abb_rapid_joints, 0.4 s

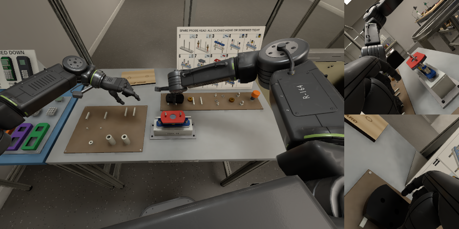R joints 94 29 -119 93 50 -62 100, 598 -141 27, 0 0 -100, 95 -30 0, 44, tips 13 0 104, 13 78 105, 5 36 62, -8 34 55, -18 33 51. L joints 78 34 -85 71 144 -73 -87, 518 61 133, -15 -40 -90, 32 84 -43, 46, tips 12 1 103, 13 -79 103, 5 -36 62, -8 -33 55, -18 -32 50. Torso joints 740. Base. Head -13 53. Camera 127 -17 535, 58 -14 -80, -23 -97 0
T_ROB_R: MoveAbsJ [93.9,29.3,-119.3,92.6,50.3,-62.0,99.7], vmax, fine, tool0;
T_ROB_R: g_MoveTo 44.1;
T_ROB_R: Set_thumb [13.0,0.4,104.4];
T_ROB_R: Set_index [13.0,78.1,105.1];
T_ROB_R: Set_middle [5.5,36.1,62.1];
T_ROB_R: Set_ring [-8.0,34.0,55.1];
T_ROB_R: Set_little [-17.9,32.7,50.5];
T_ROB_L: MoveAbsJ [78.3,34.4,-85.2,71.3,144.0,-73.5,-86.9], vmax, fine, tool0;
T_ROB_L: g_MoveTo 45.8;
T_ROB_L: Set_thumb [12.2,0.5,102.7];
T_ROB_L: Set_index [13.0,-79.5,103.3];
T_ROB_L: Set_middle [5.5,-36.1,61.9];
T_ROB_L: Set_ring [-8.4,-33.3,55.0];
T_ROB_L: Set_little [-18.0,-32.4,49.7];
Set_torso [739.9];
Set_base [0.0,0.0,0.0];
Set_head [-13.1,53.4];

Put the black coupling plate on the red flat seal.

T_ROB_R: MoveAbsJ [92.9,29.1,-119.4,92.0,49.4,-61.6,100.2], vmax, fine, tool0;
T_ROB_R: Set_thumb [13.1,0.3,104.3];
T_ROB_R: Set_middle [5.5,36.1,62.2];
T_ROB_R: Set_ring [-8.0,34.2,54.9];
T_ROB_R: Set_little [-17.6,32.8,50.2];
T_ROB_L: g_MoveTo 45.6;
T_ROB_L: Set_thumb [12.0,0.7,102.5];
T_ROB_L: Set_index [13.1,-78.9,103.3];
T_ROB_L: Set_middle [5.5,-36.2,62.0];
T_ROB_L: Set_ring [-8.4,-33.4,54.4];
T_ROB_L: Set_little [-17.7,-32.3,49.7];
Set_base [0.1,0.0,0.0];
Set_head [-13.0,53.3];
